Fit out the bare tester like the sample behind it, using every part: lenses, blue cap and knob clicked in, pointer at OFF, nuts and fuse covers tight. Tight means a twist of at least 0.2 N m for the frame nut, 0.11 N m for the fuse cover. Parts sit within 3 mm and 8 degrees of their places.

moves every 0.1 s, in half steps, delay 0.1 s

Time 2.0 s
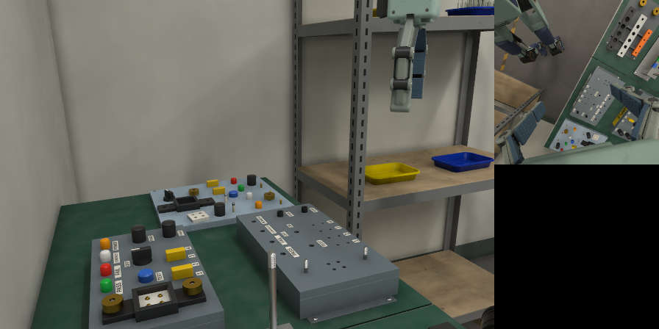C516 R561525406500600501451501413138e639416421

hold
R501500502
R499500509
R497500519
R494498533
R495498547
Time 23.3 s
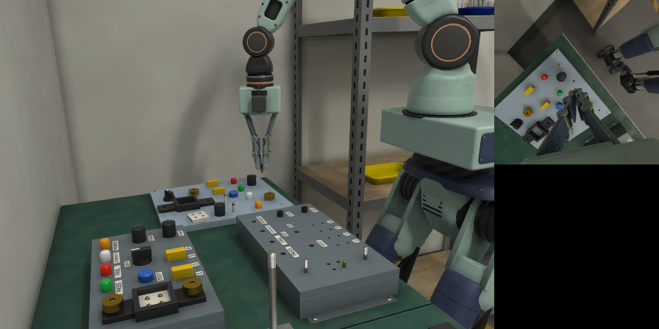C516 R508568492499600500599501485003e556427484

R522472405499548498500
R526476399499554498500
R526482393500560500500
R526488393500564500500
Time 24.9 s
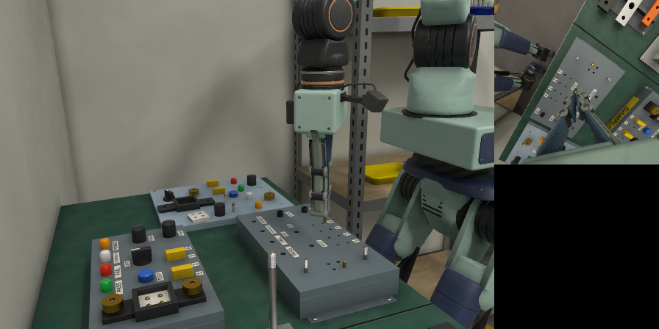C516 R529563399500600502455502411003e576426435

R514526445498538501500
R507526469498530501500
R504524488498516501500
R501520497
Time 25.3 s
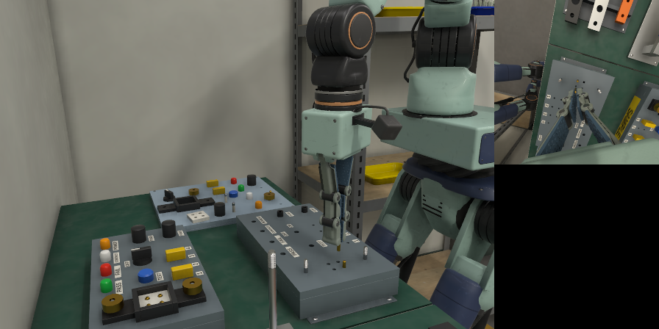C516 R531568389500600501434501425003e577431425

R500516500
R498510501
hold
R500500500
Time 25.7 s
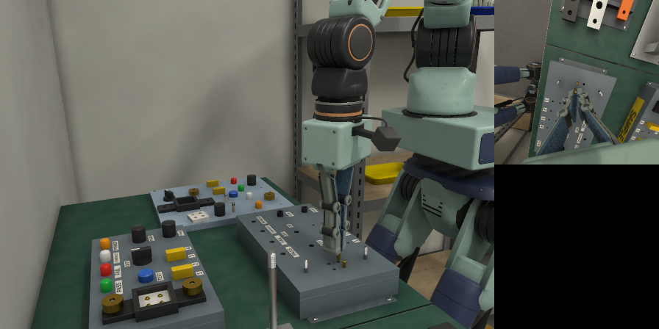C516 R531571388500600501434501425003e576433423

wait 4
R500502500
R501504502
R501506502
R498506501
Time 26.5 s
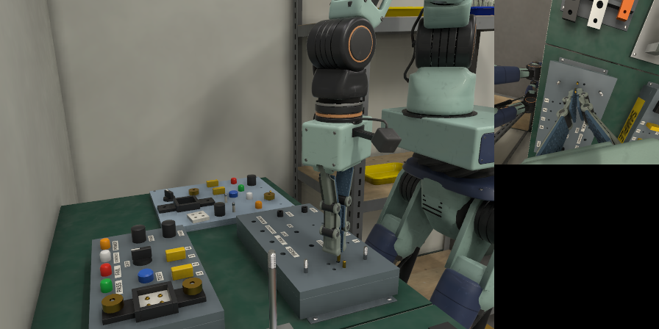C516 R531572389500600501434501425003e576433423

R498506501
R500504500
hold
hold
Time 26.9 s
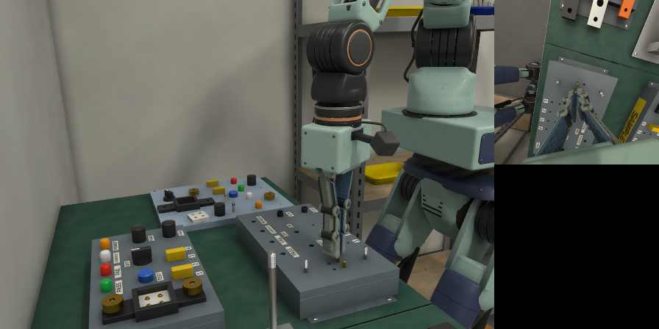C516 R531573389500600501434501425003e575434422

hold
R500510500
R500516500
R499512498
hold
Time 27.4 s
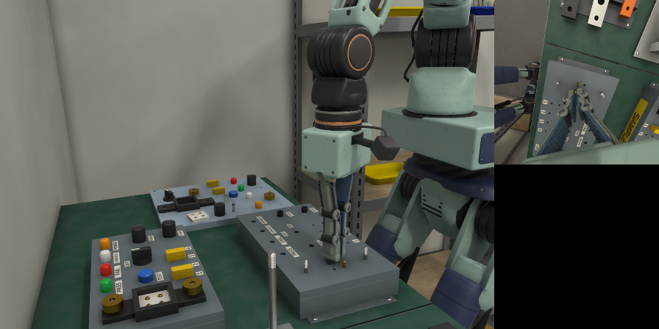C516 R531575389500600501434501425003e574435421

R500500500
hold
R500500500500500500514
R500500500500500500505
hold
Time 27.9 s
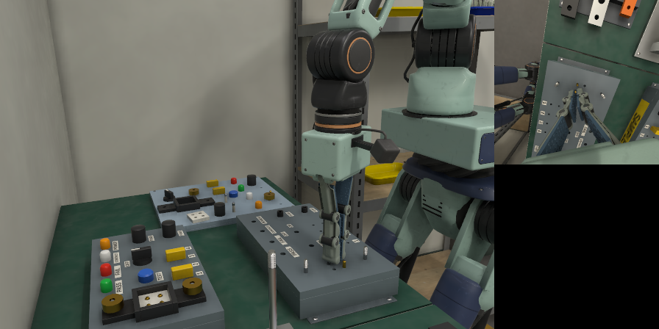C516 R531575389500600501434501425005e574435421

hold
hold
hold
R500490500
R500480500
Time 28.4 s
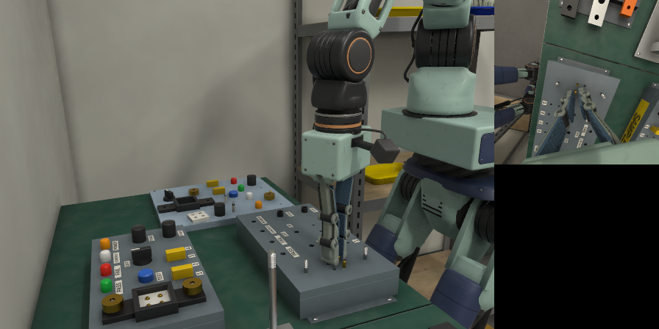C516 R531575389500600501434501425011e574435421

R500470504500502500500
R497466514500504500505
R491466536500508500500
R486474562501510497500
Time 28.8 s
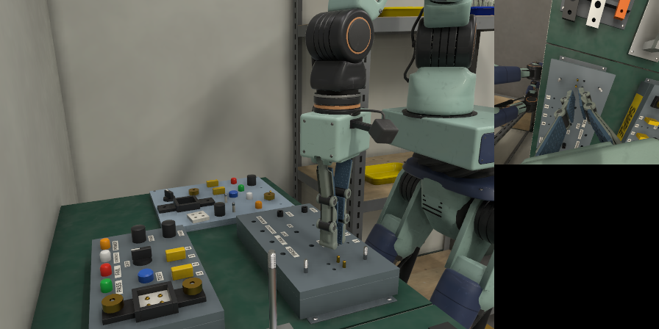C516 R531568391500600501432500427013e576431425

R482478583499512498500
R480482594500514500500
R480488599502514499500
R478494600502514499500
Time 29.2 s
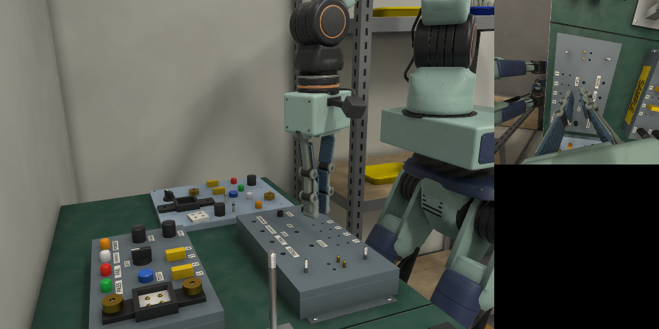C516 R527564409500600500425500434016e576426435

R478498601500516500500
R479502603500518500500
R478504606502518499500
R476508607503518501500
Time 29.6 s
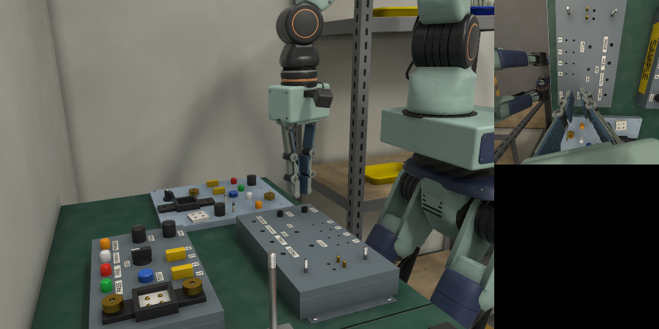C516 R522564432501600500418500443016e573423444

R476510607503518501500
R478512606502516499500
R478516606502516499500
R479518603502516499500
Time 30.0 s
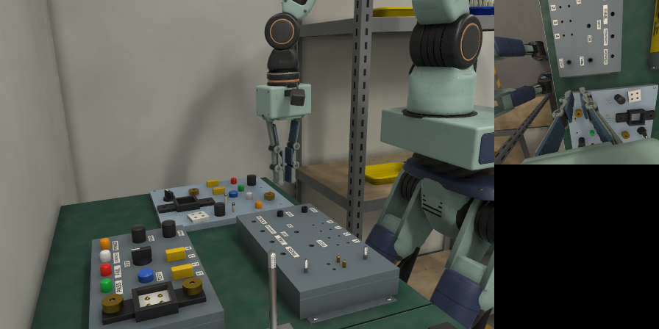C516 R517566455501600500411501454016e567423452

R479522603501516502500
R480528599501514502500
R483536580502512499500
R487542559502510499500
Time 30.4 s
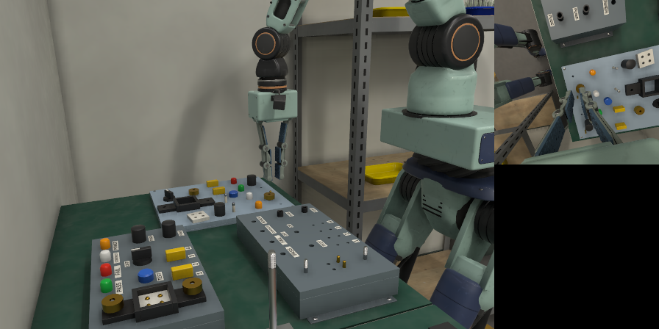C516 R512571477501600500406501465016e558426460

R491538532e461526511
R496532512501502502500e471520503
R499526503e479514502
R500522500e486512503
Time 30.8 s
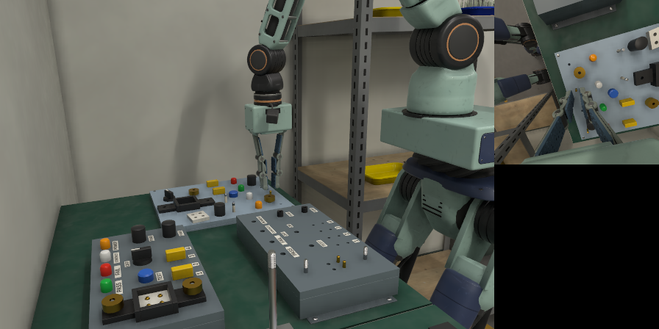C516 R511579483501600500405501468016e549432464

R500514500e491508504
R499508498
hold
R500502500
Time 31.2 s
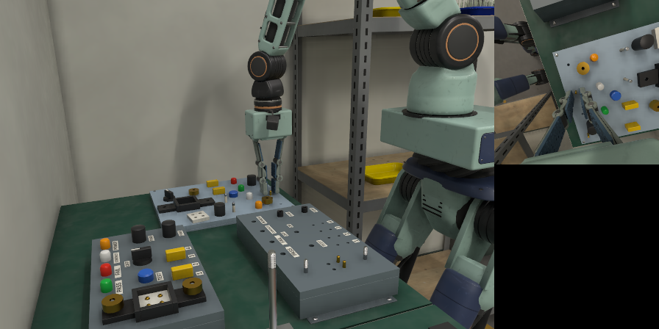C516 R511582483501600500405501468016e546434464

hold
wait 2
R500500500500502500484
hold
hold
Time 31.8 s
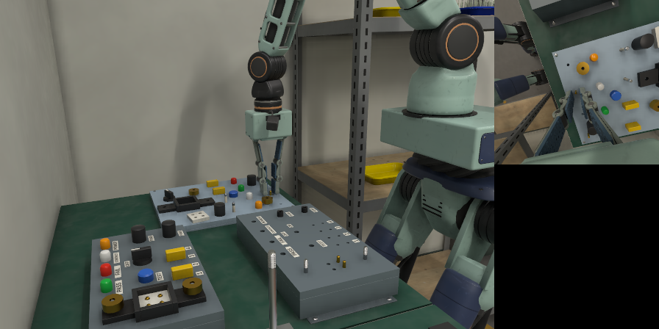C516 R511582483501600500405501469014e546434464

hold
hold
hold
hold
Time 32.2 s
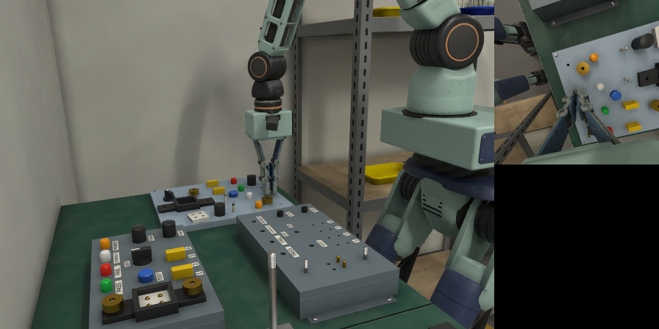C516 R511582483501600500405501469003e546434464

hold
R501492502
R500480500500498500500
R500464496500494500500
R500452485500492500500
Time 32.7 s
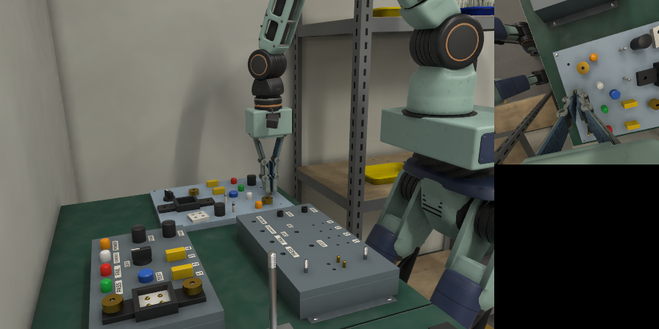C516 R511581483501600500405501469003e547433464

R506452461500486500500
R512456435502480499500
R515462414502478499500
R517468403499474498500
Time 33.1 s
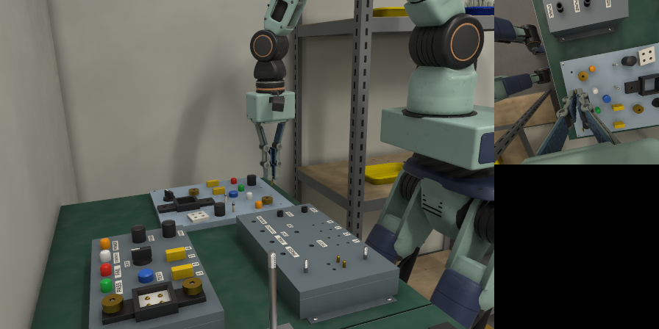C516 R512570475500600501409500459003e558426459

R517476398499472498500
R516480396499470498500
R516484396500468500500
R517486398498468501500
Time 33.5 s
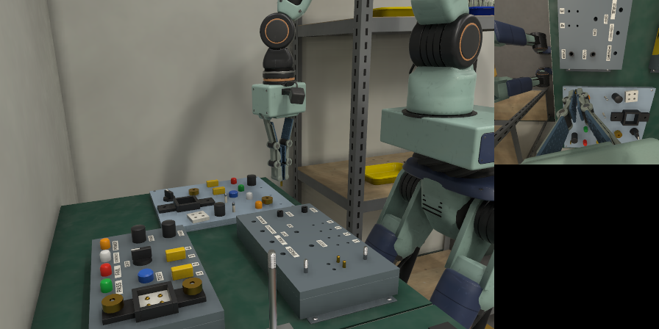C516 R516565453500600502419501441003e567423451

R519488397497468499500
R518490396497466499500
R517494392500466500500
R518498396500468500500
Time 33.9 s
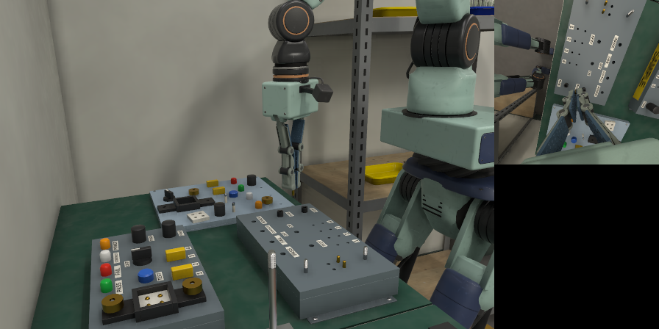C516 R520562430500600501437501423003e573423445

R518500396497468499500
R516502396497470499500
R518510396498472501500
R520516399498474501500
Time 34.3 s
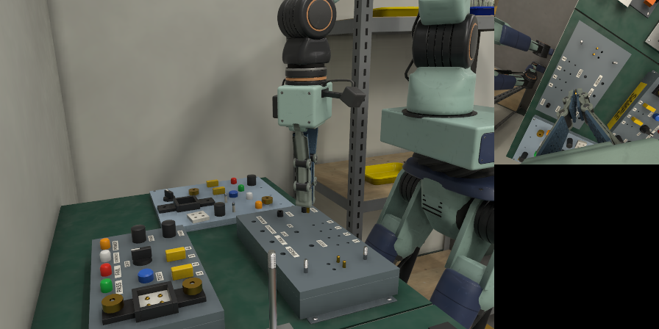C516 R524562407500600501457501410003e574425437

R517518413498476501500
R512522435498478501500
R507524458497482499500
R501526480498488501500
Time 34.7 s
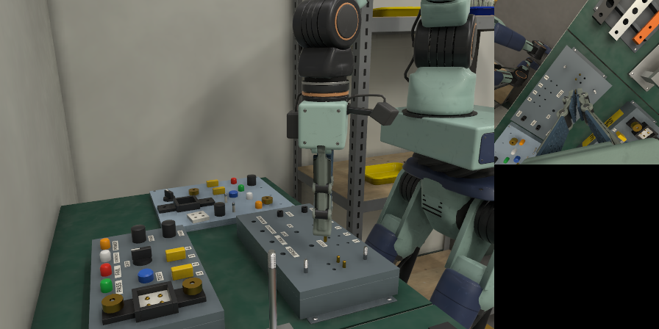C516 R528566389500600502474501403003e573431427

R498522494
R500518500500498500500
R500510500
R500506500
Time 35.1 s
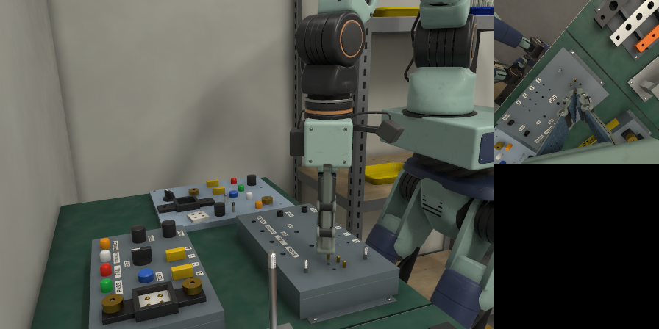C516 R528571386500600501480501402003e571434425

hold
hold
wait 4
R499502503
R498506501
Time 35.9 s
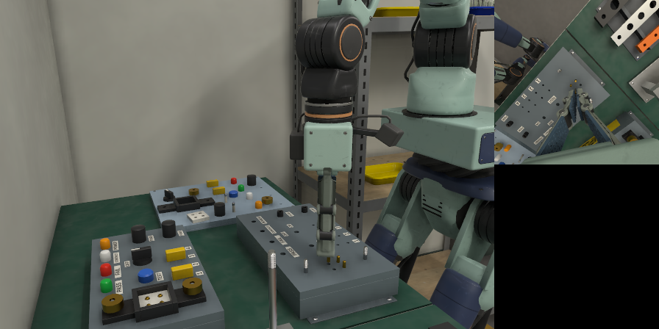C516 R528571386500600501480501402003e571434424

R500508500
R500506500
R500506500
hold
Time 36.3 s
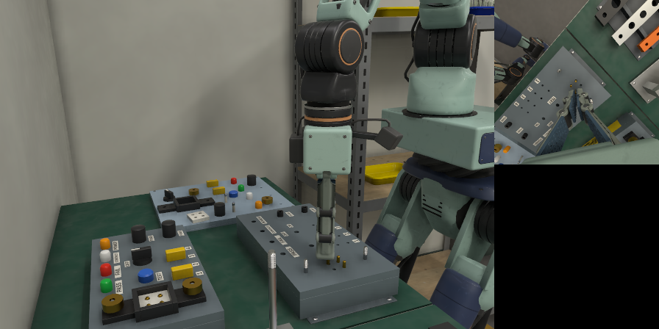C516 R528573386500600501480501402003e570435424

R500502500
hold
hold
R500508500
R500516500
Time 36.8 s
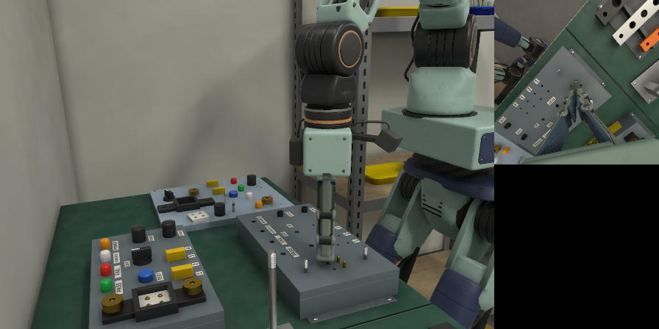C516 R528573386500600501480501402003e570435423

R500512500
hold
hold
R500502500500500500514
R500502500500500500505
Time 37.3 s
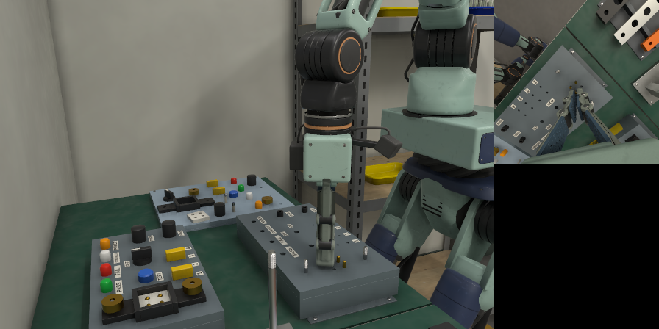C516 R528575386500600501480501402003e569436423

hold
hold
hold
hold
R500490500
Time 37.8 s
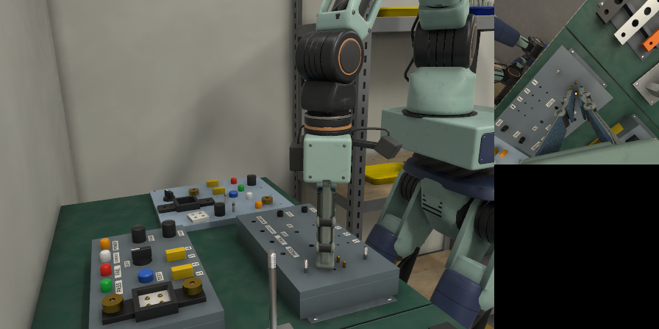C516 R528576386500600501480501402011e569436423

R501480502
R500472506500502500500
R499466513500506500500
R493468535500510500500
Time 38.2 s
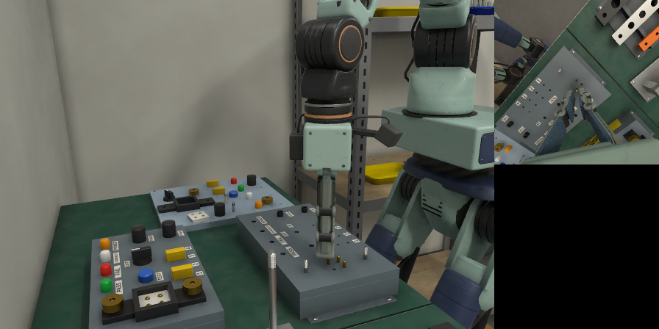C516 R528571387500600501479501402011e570434425

R486474557500512500505
R481480581500514500500
R480484599500516500500
R479488608502518499500
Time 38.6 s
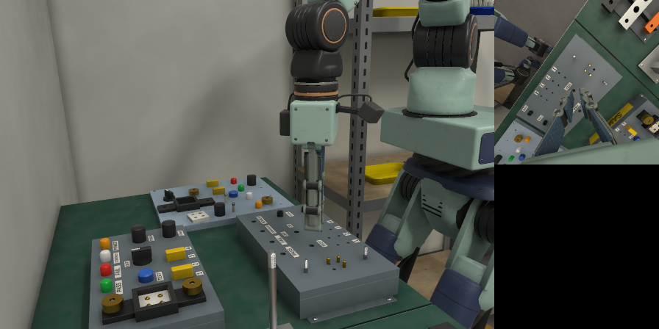C516 R525565401499600501469500405016e572428432

R477490609502520499500
R474494606502520499500
R473496608500522500500
R475498609500522500500
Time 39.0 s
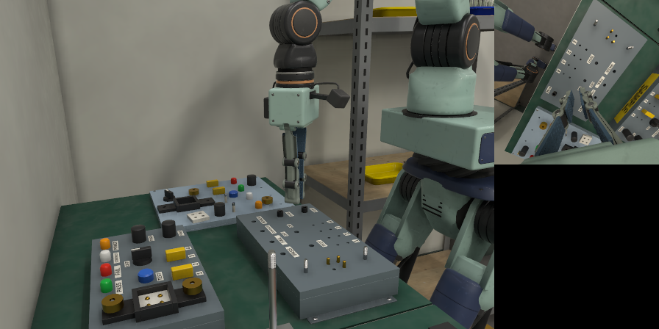C516 R519563425500600501456500410016e571424443

R475498609502522499500
R475498609502524499500
R476500611502524499500
R478502610502524499500
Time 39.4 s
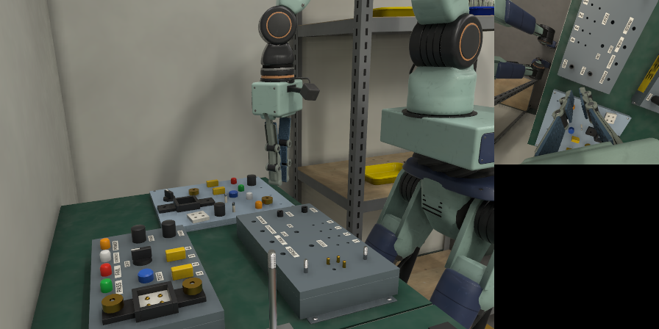C516 R514563449500600500440500420016e567423452

R478504610502524499500
R476506607500522500500
R477508604501522502500
R475510605503522501500
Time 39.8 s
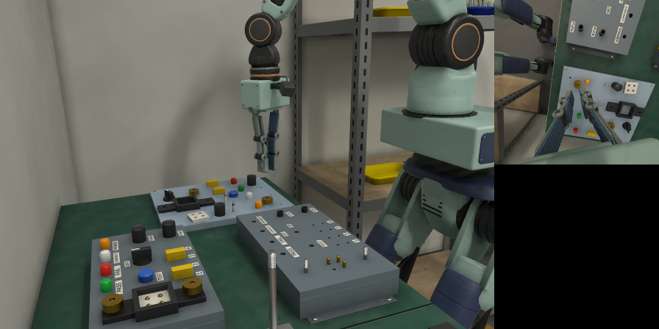C516 R509564472501600500427500431016e562424460

R475512605502520499500
R476514607502520499500
R478518606503518501500
R481524596501516502500
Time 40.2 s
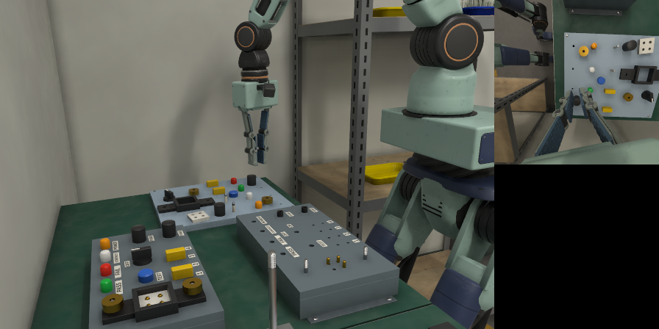C516 R504567496501600501418501443016e553428469

R482530585501514502500
R488536561503512501500
R492538533503508501500
R496538512
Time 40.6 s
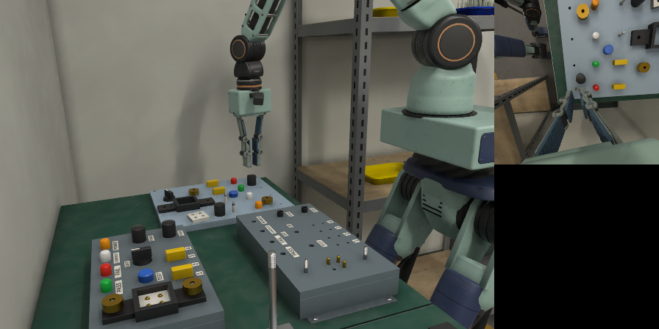C516 R501574512501600501412501452016e545434478

R498536501500502500500
R499528498
R500522500
R501514502
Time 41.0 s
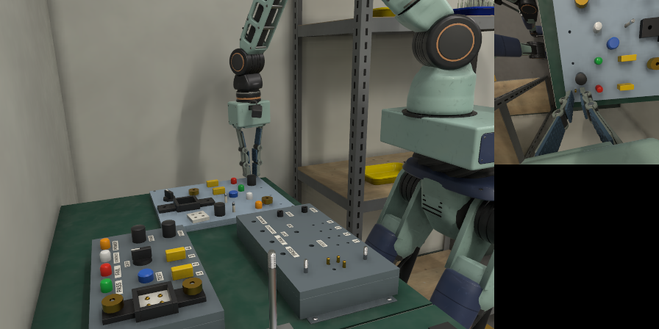C516 R500581512501600501412501453016e540439480

R500508500
hold
hold
R500500500
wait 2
R500500500500500500484
hold
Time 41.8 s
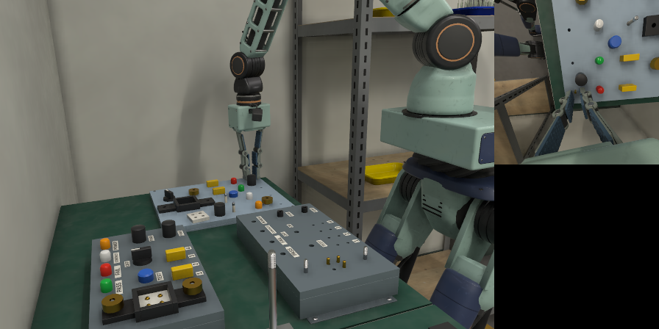C516 R500583513501600501412501453016e539440481

hold
hold
hold
hold
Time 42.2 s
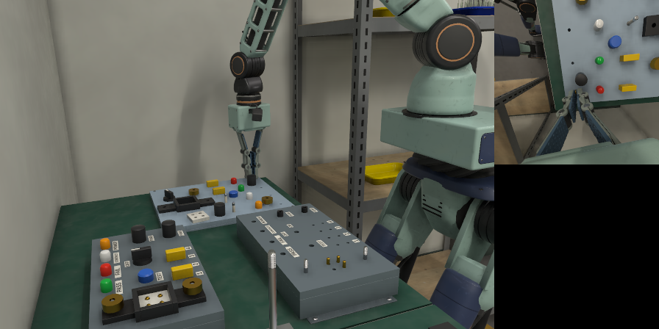C516 R500583513501600501412501453004e539440481

hold
hold
R500492500
R500480500
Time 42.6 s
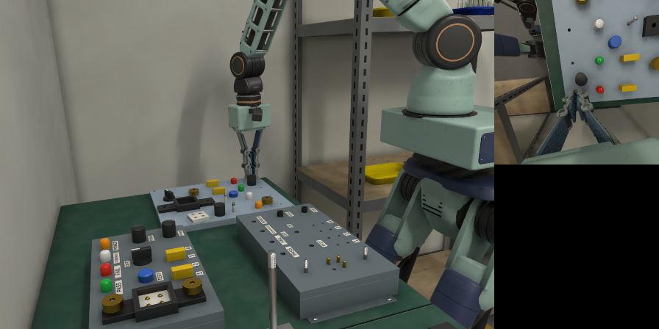C516 R500582513501600501412501453004e539440481

R500460500
R500448500500498500500
R501448493500494500500
R506458483500488500500
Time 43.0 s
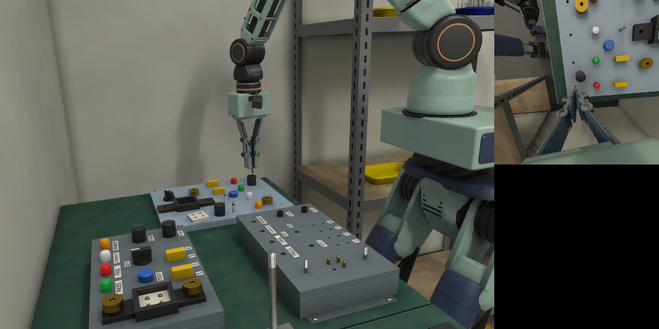C516 R500573512500600501412501452004e543436479

R510466461500478500500
R516470438500472500500
R520474416500466500500
R523478402499462498500
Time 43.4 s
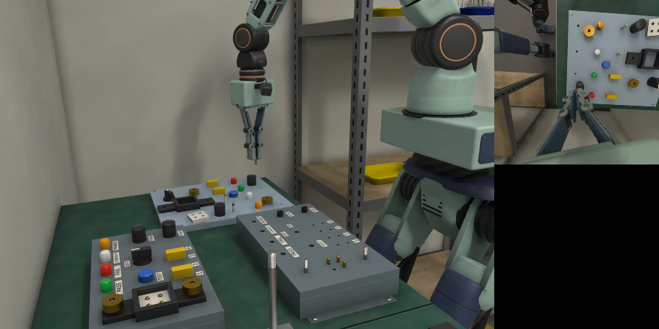C516 R503566502500600501422500437004e551429475

R523482398499460498500
R522484394499456498500
R521488397499454498500
R522492394499450498500
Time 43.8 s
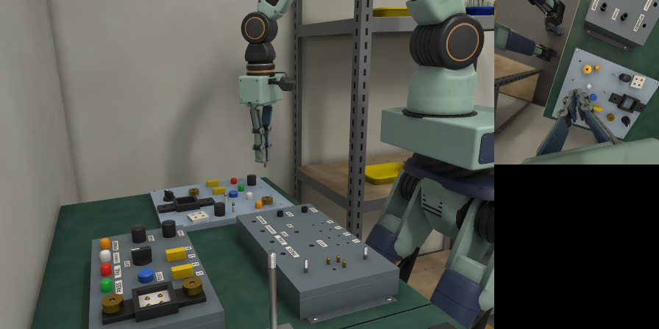C516 R508562479500600501446501416004e560424467

R522496394500450500500
R522498394498448501500
R523498396497448499500
R523498398499448498500
